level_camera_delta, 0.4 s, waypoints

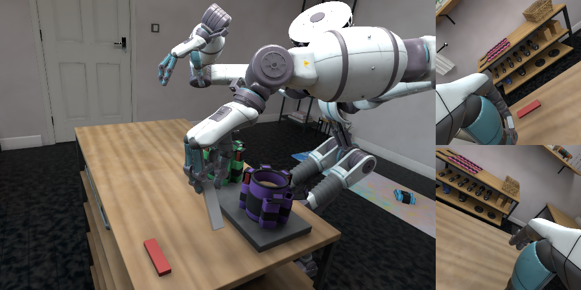R -109 204 1058, 0 100 0, -94 0 -33, 119, tips 21 -13 152, 30 130 154, 6 130 155. L 8 295 498, 5 100 -8, 83 1 56, 9, tips 21 -36 153, 24 -76 155, 9 -56 79. Camera 463, 4 39 92, 100 -10 0

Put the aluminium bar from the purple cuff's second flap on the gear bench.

R500500500500500500500 L461571486493507494491t503477493i504524491m500500500
